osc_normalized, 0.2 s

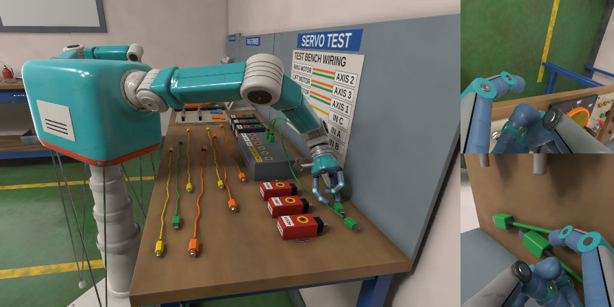R 205 -777 847, -48 -50 -72, 87 -14 -48, 0, tips 0 26 79, 24 0 123, 0 25 123, 15 0 92. L 484 359 1030, 32 47 -82, -25 88 41, 0, tips 0 -26 79, 25 0 123, 0 -25 124, 15 0 92. Base. Camera -492 -868 1256, 78 49 -39, 54 -84 0

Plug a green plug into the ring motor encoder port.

[0.000, 0.000, 0.000, 0.000, 0.000, 0.000, 1.00, 0.000, 0.000, 0.000, 0.000, 0.000, 0.000, 0.000, 0.000, 0.000, 0.000, 0.000, 0.000, 0.000, 0.000, 0.000, 0.000, 0.000, 0.000, 1.00, 0.000, 0.000, 0.000, 0.000, 0.000, 0.000, 0.000, 0.000, 0.000, 0.000, 0.000, 0.000, 0.000, 0.000, 0.000]
